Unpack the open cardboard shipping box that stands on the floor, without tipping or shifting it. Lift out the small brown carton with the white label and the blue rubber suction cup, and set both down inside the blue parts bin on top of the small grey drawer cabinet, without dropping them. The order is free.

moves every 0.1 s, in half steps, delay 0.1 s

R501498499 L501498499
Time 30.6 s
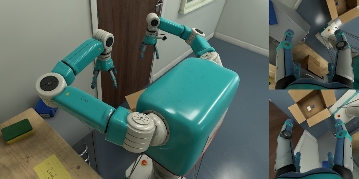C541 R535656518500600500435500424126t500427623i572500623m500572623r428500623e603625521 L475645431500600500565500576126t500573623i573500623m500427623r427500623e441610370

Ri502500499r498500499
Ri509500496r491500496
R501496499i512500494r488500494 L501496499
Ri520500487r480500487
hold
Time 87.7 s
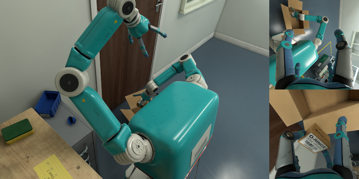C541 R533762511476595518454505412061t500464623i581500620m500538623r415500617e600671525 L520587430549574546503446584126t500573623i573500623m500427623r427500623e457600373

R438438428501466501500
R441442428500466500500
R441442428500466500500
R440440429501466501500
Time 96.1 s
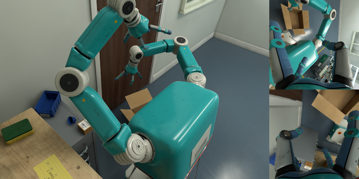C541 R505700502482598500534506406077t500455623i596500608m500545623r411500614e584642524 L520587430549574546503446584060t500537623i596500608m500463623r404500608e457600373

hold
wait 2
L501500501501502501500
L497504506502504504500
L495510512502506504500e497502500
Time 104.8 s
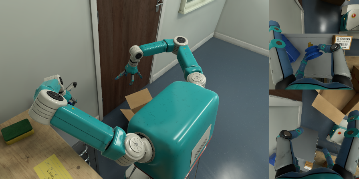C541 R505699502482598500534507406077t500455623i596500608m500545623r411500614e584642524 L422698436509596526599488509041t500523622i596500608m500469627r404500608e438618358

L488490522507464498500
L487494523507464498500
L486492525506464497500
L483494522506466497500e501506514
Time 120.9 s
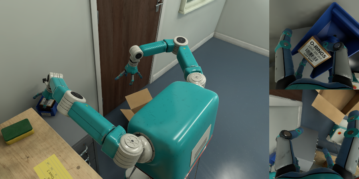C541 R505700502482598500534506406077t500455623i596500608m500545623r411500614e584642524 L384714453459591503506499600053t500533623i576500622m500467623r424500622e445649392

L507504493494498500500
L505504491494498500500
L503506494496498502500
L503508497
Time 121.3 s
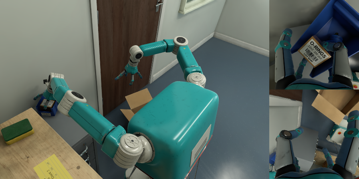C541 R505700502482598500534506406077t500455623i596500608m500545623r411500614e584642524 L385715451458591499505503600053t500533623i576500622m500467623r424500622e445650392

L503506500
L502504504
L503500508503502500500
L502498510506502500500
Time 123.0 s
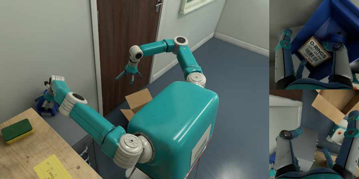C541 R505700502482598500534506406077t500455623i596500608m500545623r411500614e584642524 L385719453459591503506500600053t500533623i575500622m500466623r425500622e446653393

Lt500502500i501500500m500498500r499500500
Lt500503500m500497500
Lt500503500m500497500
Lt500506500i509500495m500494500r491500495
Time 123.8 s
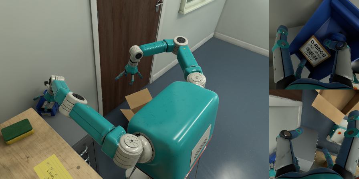C541 R505700502482598500534506406077t500455623i596500608m500545623r411500614e584642524 L385719453459591503506500600069t500541623i587500616m500459623r413500616e446653393

L501486499
L501472499i503500498
L501460499
L503456500
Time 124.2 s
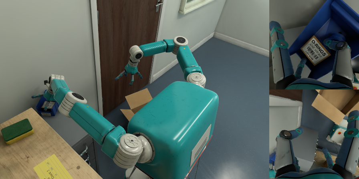C541 R505700502482598500534506406077t500455623i596500608m500545623r411500614e584642524 L385717453459591503506500600070t500542623i595500610m500458623r405500609e445651393

L503442500i501500499
L506432497
L511422491
L518420484e496430472
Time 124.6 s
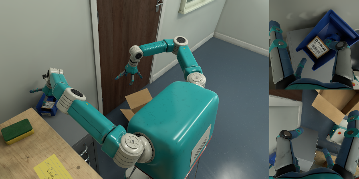C541 R505700502482598500534506406077t500455623i596500608m500545623r411500614e584642524 L385705453459591503506500600070t500542623i596500609m500458623r404500609e445644391

L531424472e498416455
L545434462
L546448464
L541454470
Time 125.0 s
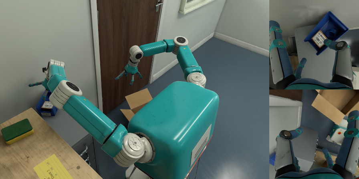C541 R505700502482598500534506406077t500455623i596500608m500545623r411500614e583642524 L393688447458591503506500600070t500542623i596500608m500458623r404500609e444623379

L534468474
L525478482
L514486491
hold
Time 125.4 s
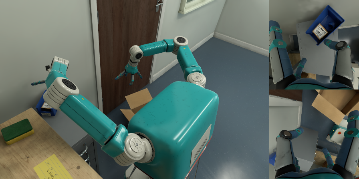C541 R505699502482598500534506406077t500455623i596500608m500545623r411500614e584642524 L399683442459591503506500600070t500542623i596500608m500458623r404500609e445617374

hold
L501498499
hold
hold
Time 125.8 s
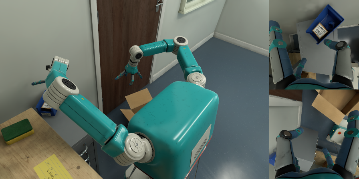C541 R505700502482598500534506406077t500455623i596500608m500545623r411500614e584642524 L400682442459591503506500600070t500542623i596500608m500458623r404500609e445617374

hold
hold
hold
hold
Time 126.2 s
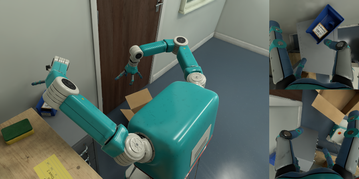C541 R505700502482598500534506406077t500455623i596500608m500545623r411500614e584642524 L400682442459591503506500600070t500542623i596500608m500458623r404500609e445617374

done
